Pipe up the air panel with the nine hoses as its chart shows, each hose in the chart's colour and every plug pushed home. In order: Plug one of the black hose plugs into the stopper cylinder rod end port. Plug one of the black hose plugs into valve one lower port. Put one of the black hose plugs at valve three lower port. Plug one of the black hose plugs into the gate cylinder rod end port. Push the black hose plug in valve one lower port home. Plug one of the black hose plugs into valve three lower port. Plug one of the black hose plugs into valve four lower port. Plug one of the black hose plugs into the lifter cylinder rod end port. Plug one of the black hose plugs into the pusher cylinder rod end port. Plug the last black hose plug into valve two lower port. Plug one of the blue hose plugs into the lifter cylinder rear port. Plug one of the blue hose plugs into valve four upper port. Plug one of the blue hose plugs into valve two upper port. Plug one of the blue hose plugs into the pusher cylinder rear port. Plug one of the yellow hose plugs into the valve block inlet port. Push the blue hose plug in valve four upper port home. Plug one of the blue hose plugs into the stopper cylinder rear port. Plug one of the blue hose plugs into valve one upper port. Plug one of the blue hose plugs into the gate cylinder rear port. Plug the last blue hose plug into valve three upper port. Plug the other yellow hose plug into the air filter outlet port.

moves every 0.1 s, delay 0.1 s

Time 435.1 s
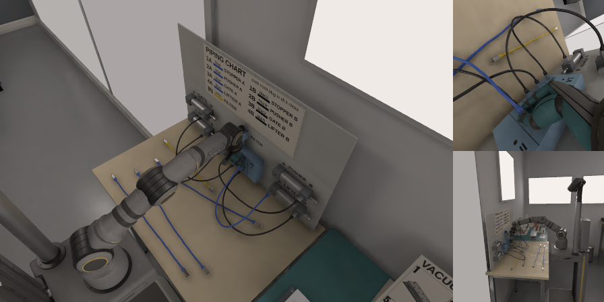C549 R513735442553583485447547571008t512528604i516548606m503549604e454671373

hold
Ri500488495
hold
hold
Ri499490496
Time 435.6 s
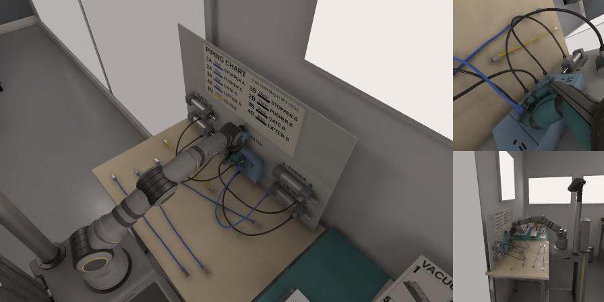C549 R513734442554583485447547571008t512528604i519547606m503550604e454671373

hold
R501500500
R501501500
hold
R501502499
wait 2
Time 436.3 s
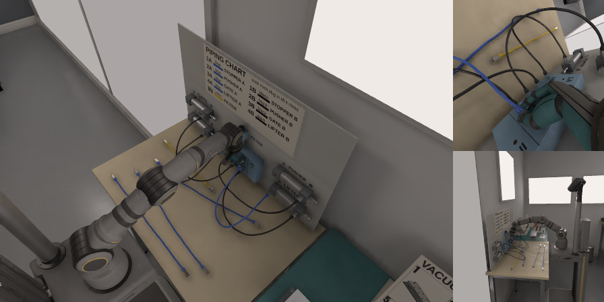C549 R513735442554583485447547571008t512528604i519547606m503550604e455671373

hold
hold
hold
hold
R499500499
Rt503515495i498491497
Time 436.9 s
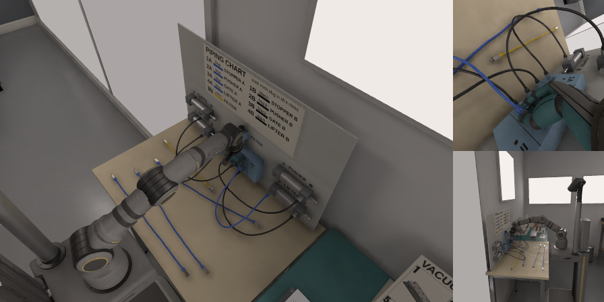C549 R513735442554583485447547571008t511528604i519547606m503550605e455671373

R499499499t503514495i499492497
R499499499t503513496m501495498
R500499500
R501499501t503512496
R501499502i498492497
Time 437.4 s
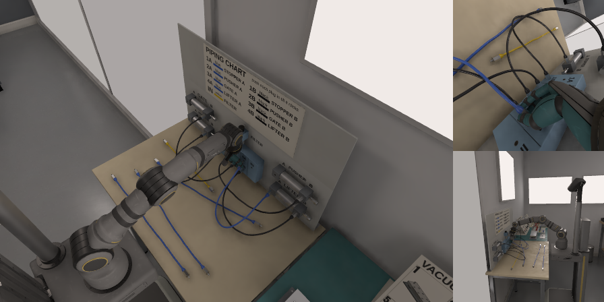C549 R513735442554583485447547571008t512528604i519547606m503550605e455671373

R500498501m500496498
R500496501t502510497i498493498
R500495501t502511496i499492497
R499495501i499491497
R499495501t502511497
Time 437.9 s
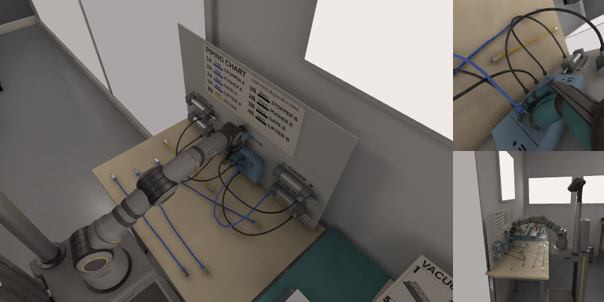C549 R513735443553583485447547571008t513528604i519548606m503551605e454671374

R499495501
R500495501
R500495501
hold
R500497500
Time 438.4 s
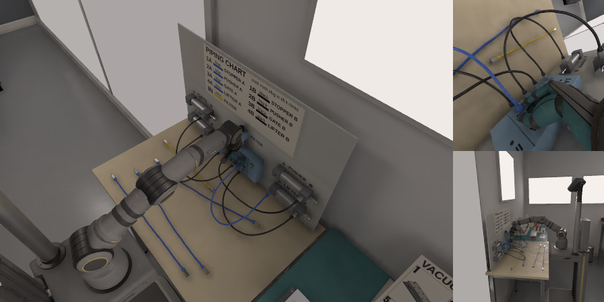C549 R512733443553583485447547571008t513528604i519548606m503551605e454671374

hold
hold
hold
R502499500t502513495i498488496m500495498
R503499500t503522491i498483493m501492497
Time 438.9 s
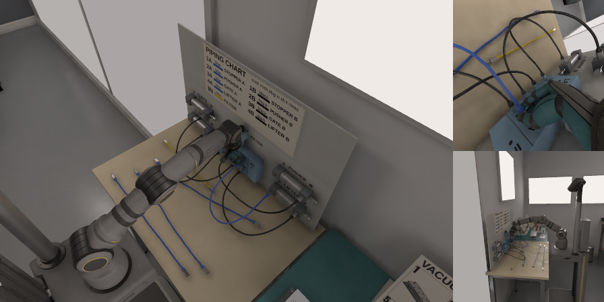C549 R512733443554583485447547571008t513529604i519548606m503550604e454671374

R504499501t504527487i498478490m501490496
R505499501
R505499501t503527487m500490495
R506500501i498477489
hold
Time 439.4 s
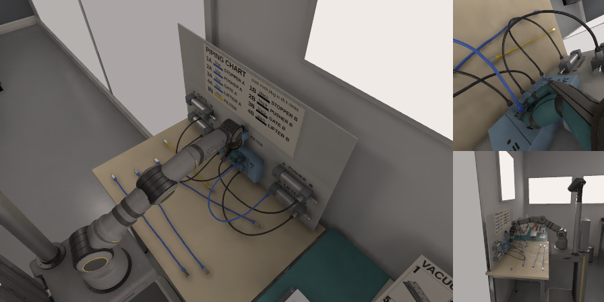C549 R512732444553583485447547570006t513530604i517549607m503549604e454672375

hold
hold
hold
R506500500t503530484i497474487m501489495
Rt503531483i497473486m501488494
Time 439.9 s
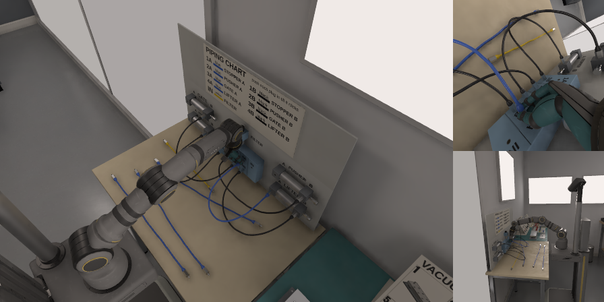C549 R513732444553583485447547570006t514530604i518549607m503549604e454673375

R507500500
R508500500
R509500501
R509500501
R509500501
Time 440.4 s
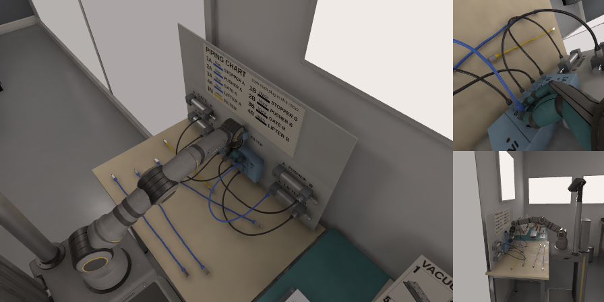C549 R514732445553583485446547570006t514531604i519549607m503550605e455674376

R508500501
hold
hold
Rt503531483i497472485m501489495
hold
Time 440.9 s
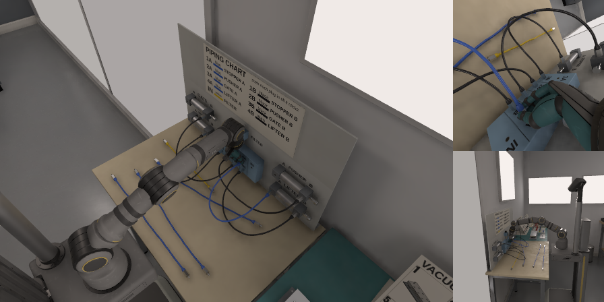C549 R514732445553583485446547570006t514531604i519549607m503550605e455675376

hold
hold
R508501500
R509501500
R510501501
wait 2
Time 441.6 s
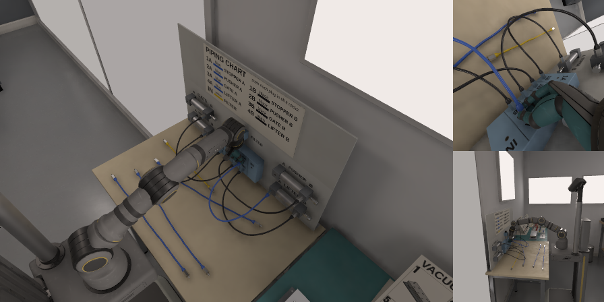C549 R514732445553584485446547570006t515531604i518549607m504550604e455675377

R510501501
hold
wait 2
R508501500
R505502499
R503502498
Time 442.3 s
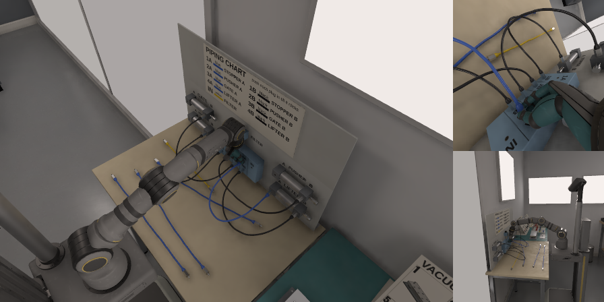C549 R514732445553584485446547570006t515531604i518549607m505550604e455676377

R501503498
R500503497
R499502496
R499502496
hold
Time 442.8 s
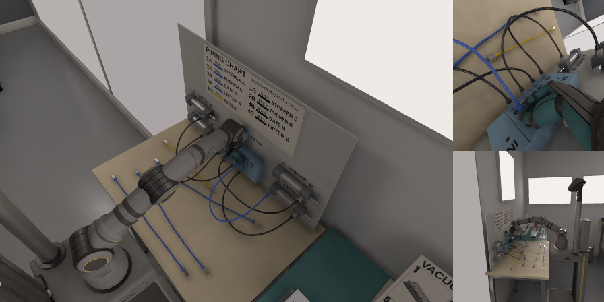C549 R514732445554583485447547571006t513531604i518549607m504550605e455673375

hold
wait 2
R501502498t502517493i499485494m500494498
Rt501500500i500499500m500499500
Rt500499500i500501500m500501500
Rt500499500i500502500m500502500
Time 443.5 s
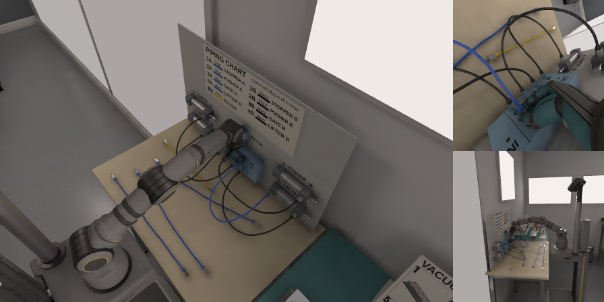C549 R513733445554583485447547571008t513529604i518550607m503550605e454673375

R500501498t500499499i500502499m500503500
R498499498t500498499i500502499m500503500
R495496498t500494500i500508499m500508501
R491493497i500506499m500508500
R487491496t500496501i500504500m500504501
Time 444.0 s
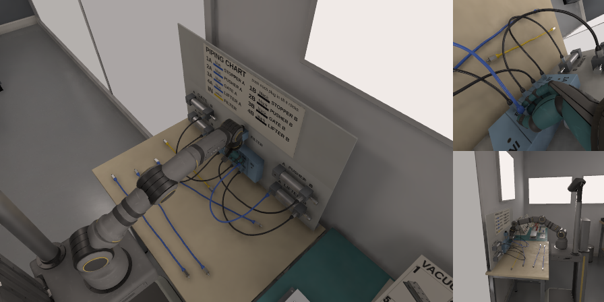C549 R513732444554583485447547571018t513525604i518555606m503556605e454672375

R484489494501502500500t500499501i500500499m500499500
R479489493502505501500i500499500m500497501
R475489491503508502500m500497500
R470490489504513503500
R466490487505517504500
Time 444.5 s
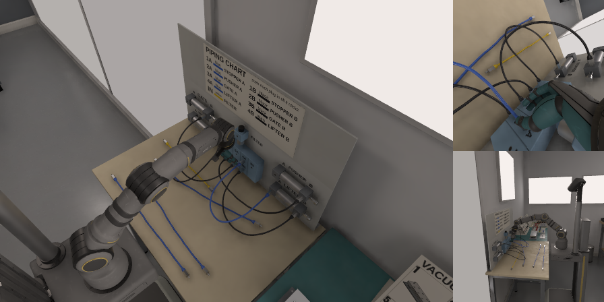C549 R505728442552584484451545575021t512522605i518557606m503557606e450664370

R463490487506520504500
R461490486507521505500
R461490485507522505500
R461490485507522505500
R461490486507522505500
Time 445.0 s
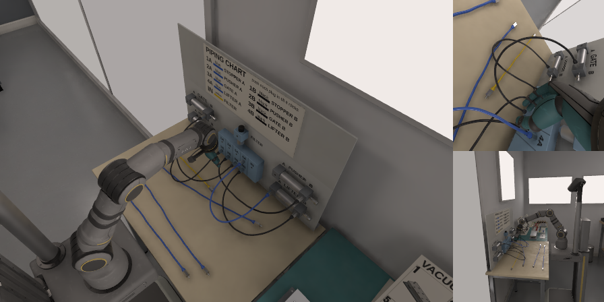C549 R490724436542588479472535589021t512522605i518556606m503556605e438652363

R461490486508522505500
R462490486508522505500
R463491485507521505500
R465492486507520505500
R469492488506518504500
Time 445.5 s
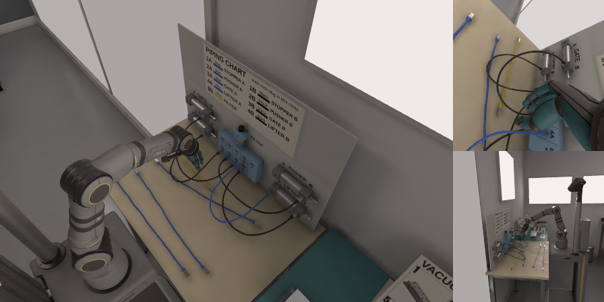C549 R474721430530593477498524597021t512522605i518556606m503556605e422644356

R476494491504514503500
R484495494503509502500
R491498496
R496499498501502501500
R499500499500501501500
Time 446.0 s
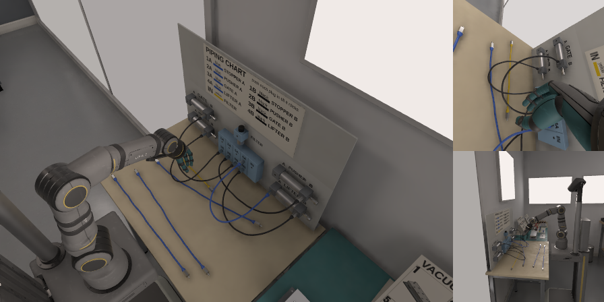C549 R465719427523595479513519597021t512522605i518556606m503556605e411642351

hold
hold
hold
B500501500
B500509500
B500523500
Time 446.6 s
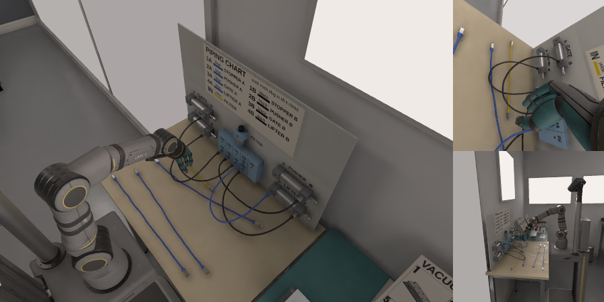C549 R465719427523595478513519597021t512522605i518556606m503556605e411642352

B500539500
B500549500
B500552499
B500548499
B500538500
